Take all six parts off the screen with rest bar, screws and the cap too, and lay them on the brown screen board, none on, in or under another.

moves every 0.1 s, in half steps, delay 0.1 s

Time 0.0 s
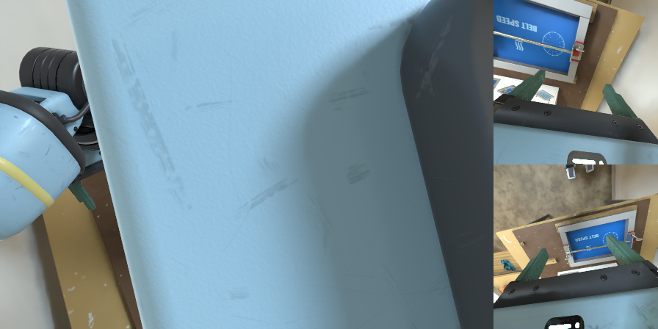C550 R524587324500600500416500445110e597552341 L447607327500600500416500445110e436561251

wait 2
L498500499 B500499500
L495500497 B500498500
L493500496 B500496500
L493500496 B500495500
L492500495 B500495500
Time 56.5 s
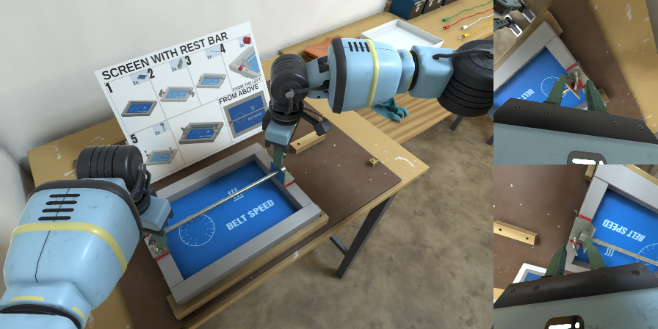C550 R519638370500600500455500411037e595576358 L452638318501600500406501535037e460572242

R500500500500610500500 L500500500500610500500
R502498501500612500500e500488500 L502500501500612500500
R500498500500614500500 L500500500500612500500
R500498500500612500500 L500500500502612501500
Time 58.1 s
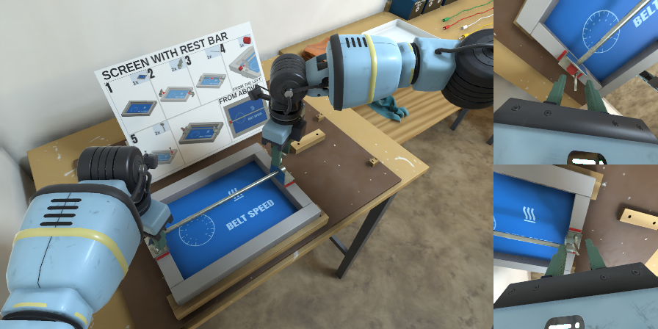C550 R519638371500600500561500580037e594572357 L452638318500600500586500449037e460575242

R501502498501612498500 L500500500498612499500
R500500500501612498500 L500500500500612500500e500496500
R500500500500612500500 L502500501501612498500
R502500501500612500500 L503498499500612500500
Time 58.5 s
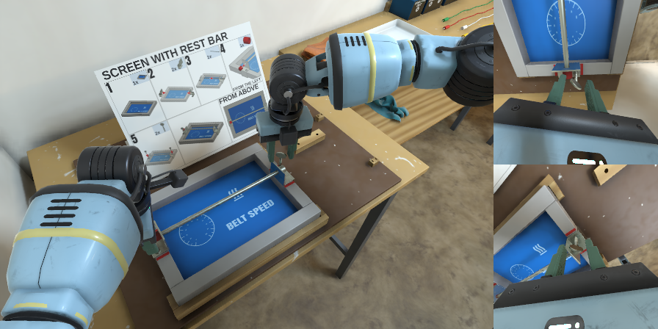C550 R519639371500600500600500509037e593570356 L452638318500600500520500402037e460575242

R502500501500612500500 L500498500500612500500
R500500500500612500500 L498500499500612500500
R500500500500612500500 L500502500500612500500
R500500500500612500500 L500502500500612500500e500494500
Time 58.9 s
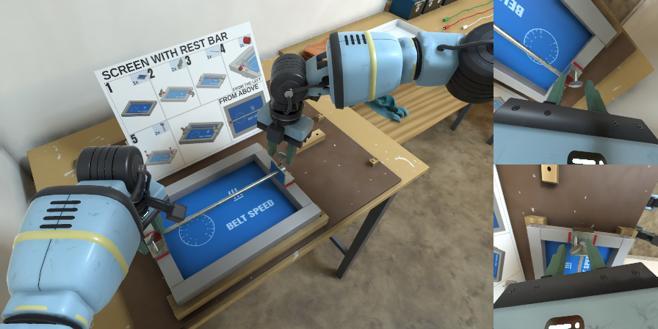C550 R519639371500600500573500432037e593568356 L452638318500600500441500419037e460576241

R500500500500612500500e495484492 L500500500500612500500
R500500500500588500500 L500498500500588500500
R500498500500544500500 L500498500500544500500
hold
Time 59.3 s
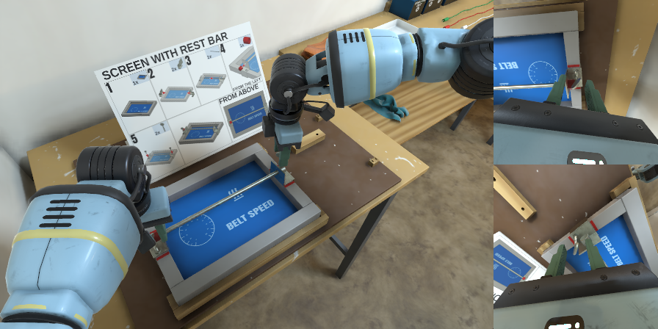C550 R519639371500600500512500401037e592565355 L452638318500600500403500477037e460575241

hold
L500500500
R500500500500500500463 L500500500500500500463
hold
R500500500
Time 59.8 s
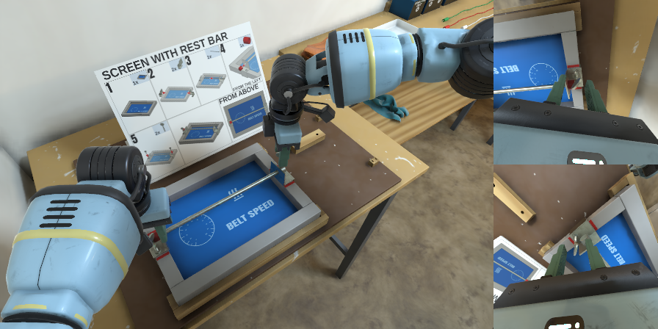C550 R519639371500600500510500401031e592565355 L452638318500600500402500478036e460575241

hold
hold
hold
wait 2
R500500500500456500500 L500502500500456500500
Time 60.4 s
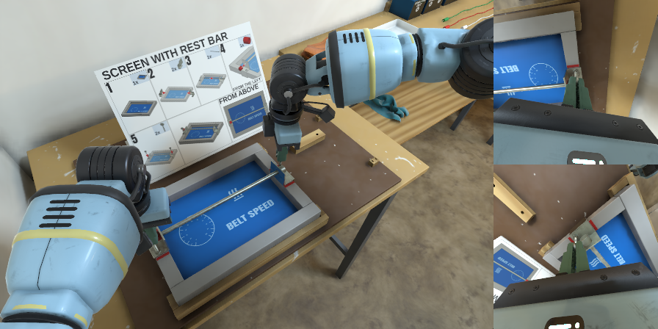C550 R519639371500600500510500401004e592565355 L452638318500600500402500478003e460575241

R500500500500412500500 L500502500500412500500
R500498500500396500500 L500502500500396500500
R498498499500396500500 L500502500500396500500
R498498499500396500500 L502502501500394500500
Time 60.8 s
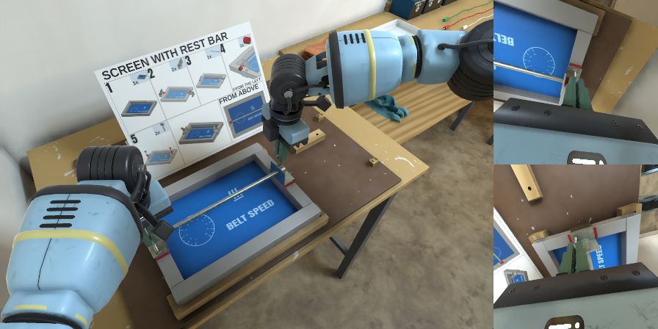C550 R519639371500600500557500418004e593567355 L452638318500600500425500434003e460575241

R498498499500396500500 L502500501500394500500e500496500
R498498499500394500500 L502500501501396498500
R498500499499394502500 L502500501501396498500
R498498499499396502500 L502498501501394498500
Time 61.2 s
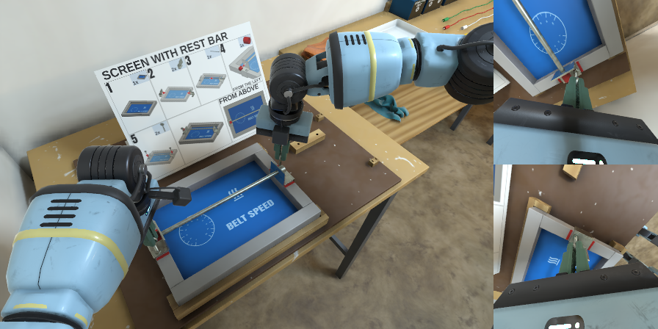C550 R519638371501600500598500482004e593569356 L452638318499600500493500400003e460575241

R498498499500396500500 L502498501501396498500e501490503
R500500500500396500500 L502498501501396498500
R500500500499396502500 L502498501500396500500
R500500500497396501500 L502498501500396500500
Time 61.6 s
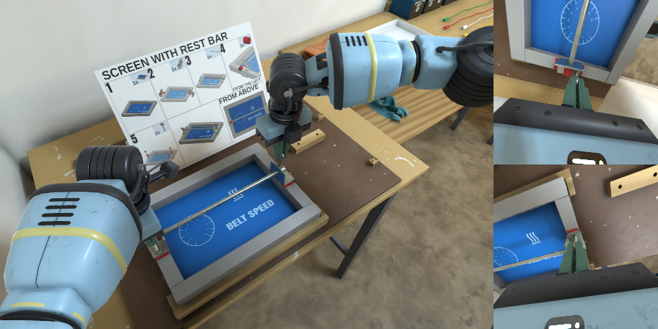C550 R519638371500600501583499556004e594571357 L452638318500600500565500424003e460574242

R500500500500394500500 L501498503500394500500
R500500500500394500500 L501498503502394501500
R502498501500396500500 L502498501502396501500
R502498501500396500500 L500498500503396499500e499492497
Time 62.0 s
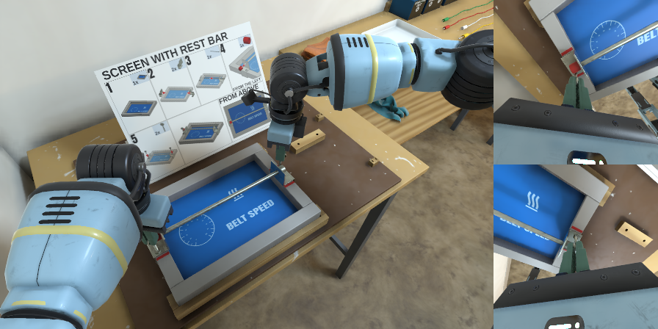C550 R519638370500600500519500598004e594572357 L452638318500600499600500493003e460574242

R500500500500396500500 L500498500501396498500
R500502500500396500500e498500499 L500498500500396500500
R500500500500396500500 L500500500500396500500
R500498500500396500500 L500500500500394500500
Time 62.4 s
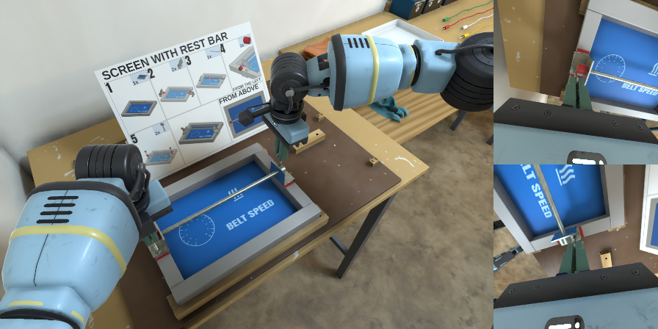C550 R519638370500600500445500583004e594573358 L452637318500600500576500564003e460573242

R500500500498396499500 L500500500500394500500
R499498502500394500500 L500498500500396500500
R500498500500394500500 L500500500500396500500e501492503
R503500499500396500500 L500500500498396499500
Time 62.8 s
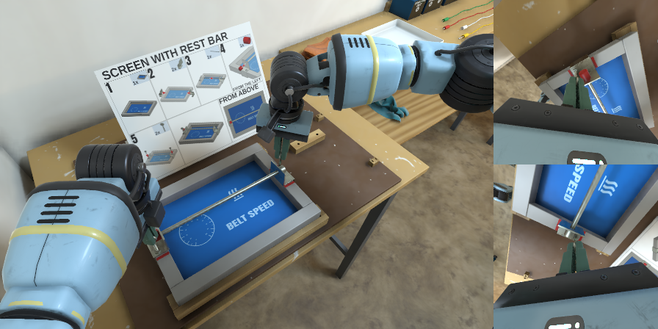C550 R519637371500600500402500520004e595574358 L452637318500600500509500600003e460573241

R502498501500396500500 L500498500498396499500
R499498502500396500500 L500498500500396500500
R500500500500396500500 L500500500500394500500
R499500497500396500500 L500500500500394500500e501494503
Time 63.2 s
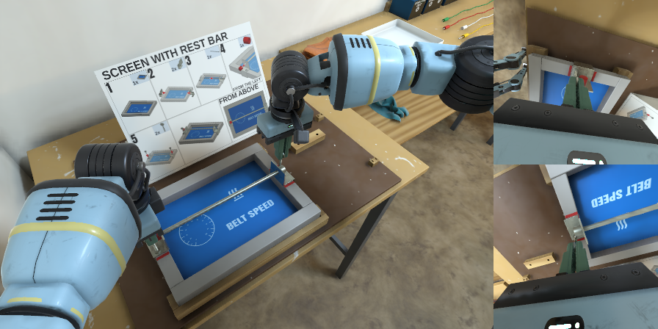C550 R519637371500600500416500446004e595575358 L452637318500600500437500577003e460572242

R501498498500402500500 L500500500500402500500
R500498500500438500500 L500498500500440500500
L500500500500478500500
R500500500500496500500
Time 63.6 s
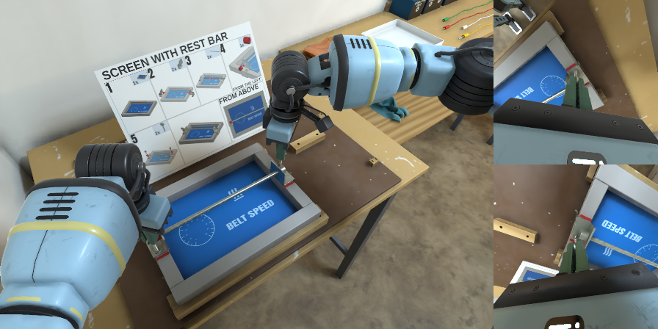C550 R519637370500600500466500406004e595576359 L452637318500600500403500523003e460571242

hold
hold
R500494500 L500496500
R499488502 L500490500
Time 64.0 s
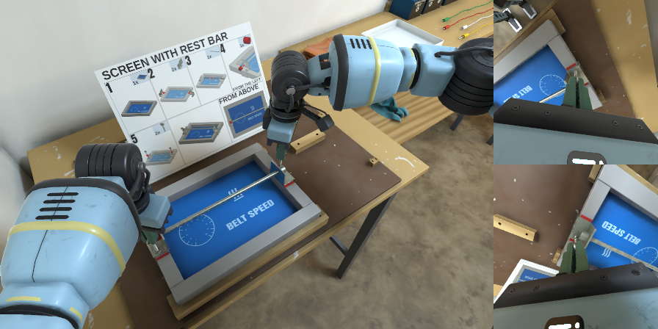C550 R519637370500600500468500405004e595576359 L452637318500600500402500521003e460571242

R499484502 L500488500
R500486500 L500490500
R500490500 L500494500
R500496500
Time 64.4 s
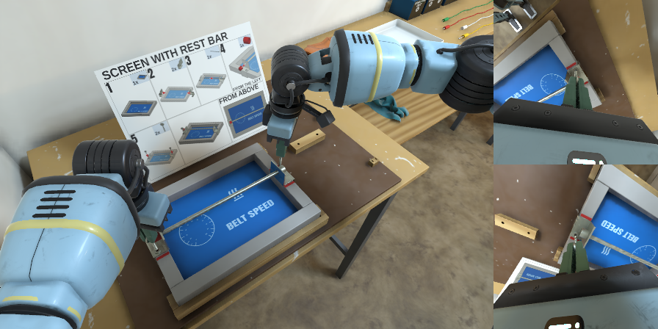C550 R519634371500600500468500405004e595574359 L452635318500600500402500521003e460571242

hold
hold
R507494504500514500500 L495494497500510500500
R514484509500528500500 L490488494500522500500
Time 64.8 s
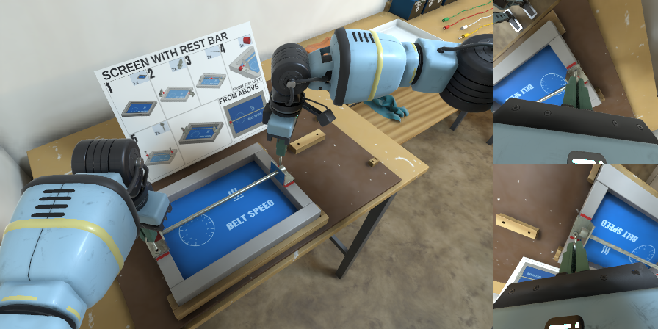C550 R519634371500600500467500406004e595574359 L452635318500600500403500522003e460570242

R516478512502534501500 L488484493500526500500
R515480510502534501500 L486486491500526500500
R516484512501532503500 L486488491502526501500
R514488511500532504500e522484514 L488488493502528501500
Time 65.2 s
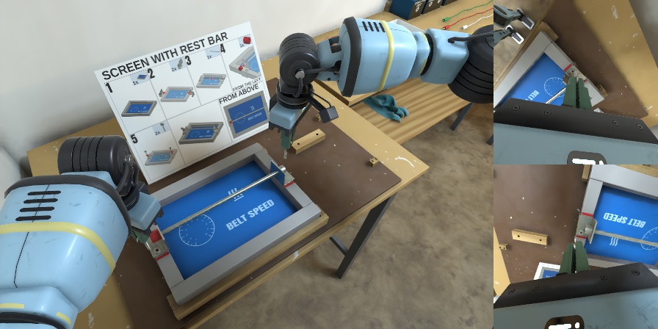C550 R522629373499600501444500417004e599572361 L449631316500600500409500540003e460570240

R517492511500534504500 L490490496502528501500
R517494511501534503500 L490492496502528501500
R520500513500534504500 L489496495502528501500
R521502511500532504500 L487498494503528502500
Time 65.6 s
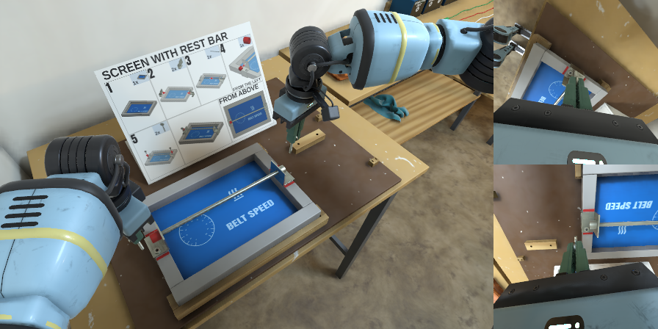C550 R526628375496600502426498433004e604569364 L447629315499600502419498559003e460570238

R522502514500532507500 L488500497503528502500
R524500515500534507500 L488500500505530503500
R525502516501534510500 L486502503507532504500
R528504515500534512500 L484504507508532503500e500496493
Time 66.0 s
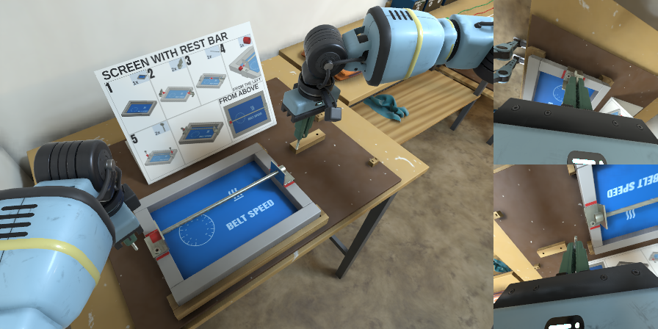C550 R531628378492600503411494454004e611568368 L444629315498600505434495575003e459570236

R530506516500534512500 L483506508510532504500e499500490
R529508518499534513500 L481504512510532506500
R529510518499532513500 L481506512512534507500
R530508519499532513500 L480506513514534509500
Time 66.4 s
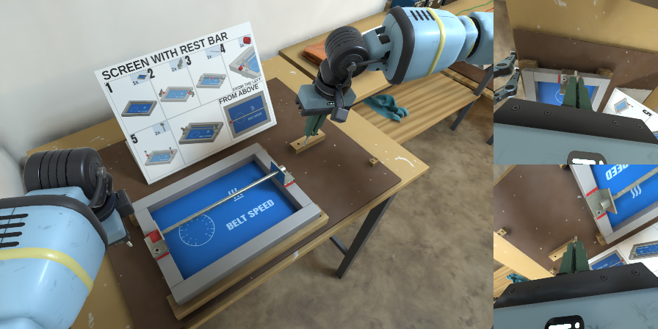C550 R537630382483598506404485478004e622568372 L440631317497599513455487588003e459571235

R532510520498534515500 L478508517515534510500
R533512519498534518500 L477508518514534511500
R532512520497532517500 L477508518513534513500
R532510520497532517500e552502507 L478508519515532514500
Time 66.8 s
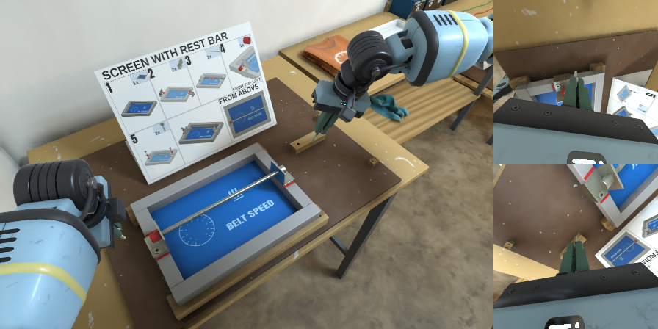C550 R544632386474596511404473502004e633570375 L436632320494597524480475595003e459573233

R530510519495532518500 L478510519516532515500
R530508516495532518500 L480510521516532515500
R531510515493532519500 L480512521514532516500
R530510516493530519500 L479510522514532518500
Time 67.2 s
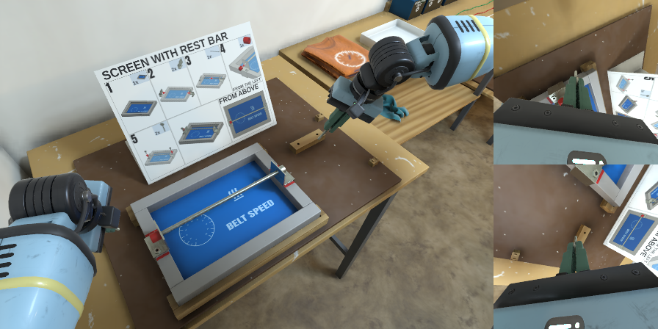C550 R551634390464592515412461526004e645571377 L431634324491593536507464593003e458576231

R527508517493530519500 L480510521514530518500
R525506516491530518500 L479510518513528517500
R523508512488530519500 L480512516513528517500
R521510511488530519500 L483510520512528519500
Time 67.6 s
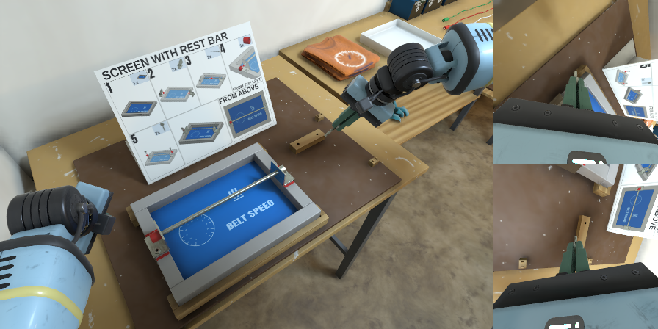C550 R556636394455588518426452548004e656575377 L426637329489587547532458585003e458579231

R521510511488530519500 L484510518512526519500
R520508510488528519500 L487510518510524518500
R516508508488528519500 L488514516509522520500
R515510507487528518500 L490514515509522520500
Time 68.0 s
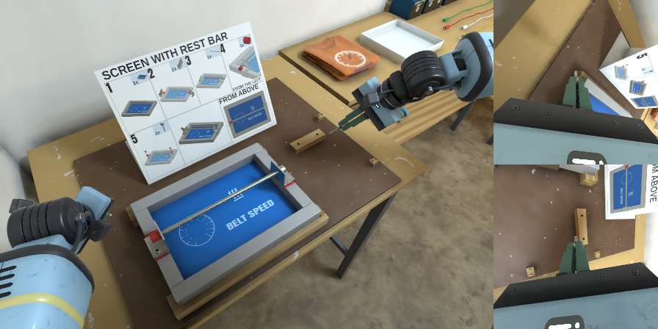C550 R561638396447582521446449567004e664579376 L423639333487582556554458573003e458582231

R515512507485526516500 L490514512507522519500
R514512509485526516500e523512493 L490510512505520518500
R512514507484526518500e523512493 L491512511505520518500
R513516506484526518500 L491514511507520519500e501506503
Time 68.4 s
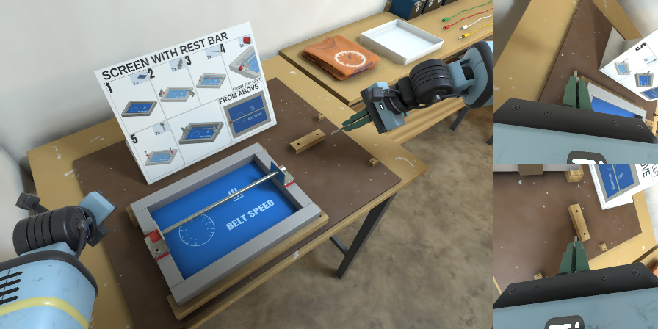C550 R564640398442578523468451581004e670582374 L421642336485577562570464561003e459585231

R510516504484526518500 L491514514507518519500
R510516504484526518500 L492510516507518519500
R511520502482524517500 L494518513504518519500
R510518504482524517500 L490516512504516519500
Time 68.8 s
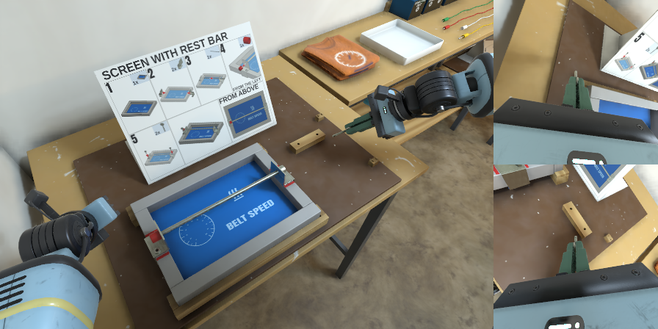C550 R566644398436573526490460591004e675586372 L419645338484572568583472549003e459587232

R508516505482524517500 L491516511505516518500
R507518504481524519500 L493518512505516518500
R508518503481522519500 L494518513504516519500
R508520503481522519500 L494516513504514519500
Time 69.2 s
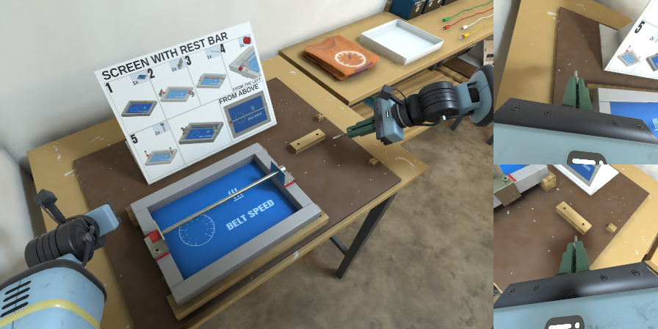C550 R568648399432568527512473596004e678591370 L418649341483567572591482537003e459591234

R506520502479522518500 L494516510505514518500
R506520502479522518500 L493518507504514517500
R503522502479522518500 L493518507503512518500
R503522502480520516500 L496518507504510517500
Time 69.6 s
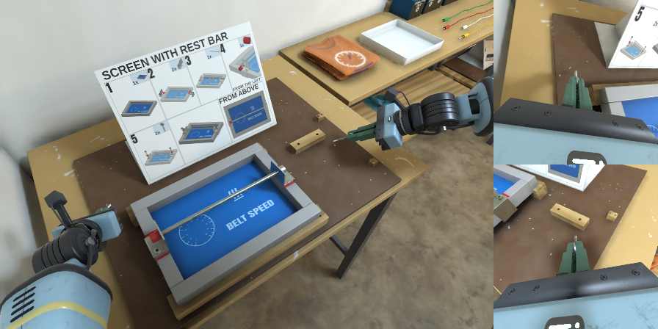C550 R569652400428563529530491595004e681597368 L416652343482562576596494527003e460595236

R502514501488512511500 L498512503503508511500
hold
L500498500500500500500
hold
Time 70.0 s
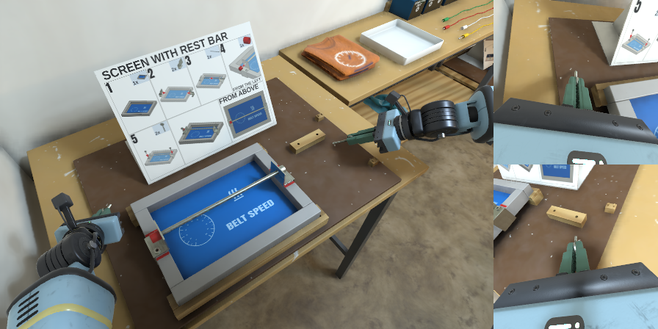C550 R569654400426560530537500593004e682601366 L416654344482560578597500523003e461598236

hold
R498504503500500500508 L503504502500500500508
R494510506 L507508504
R495514504 L505512503
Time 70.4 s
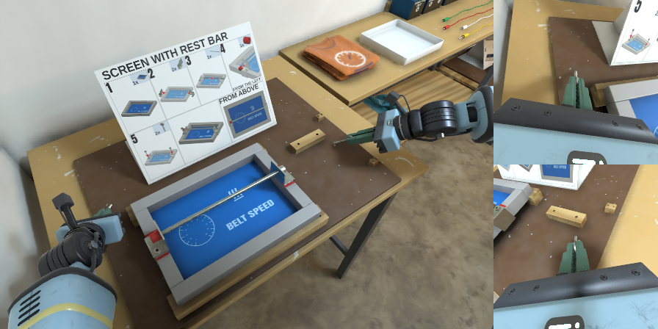C550 R569655400426560530537500593004e682601367 L416655344482560578597500523003e461598236

R502514501 L502512501
R507512497e502498501 L499512497
R508514495 L502512494
R508512495 L503518492
